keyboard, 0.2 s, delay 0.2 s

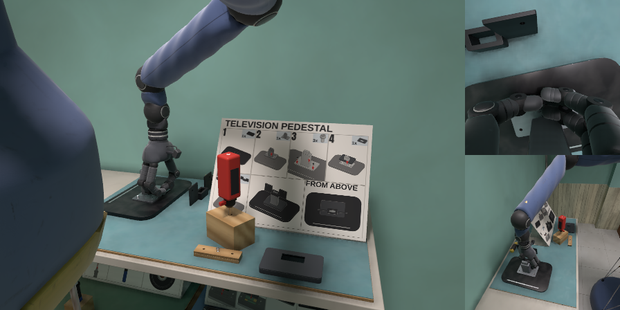R -234 437 1018, -2 100 -3, -58 -3 -81, 0, tips 0 -12 157, 15 7 159, -15 9 159. Base. Camera 1290, 0 29 96, 100 1 0

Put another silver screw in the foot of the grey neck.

> f1 thumb 0 -3 0 index 0 2 0 middle 0 4 1
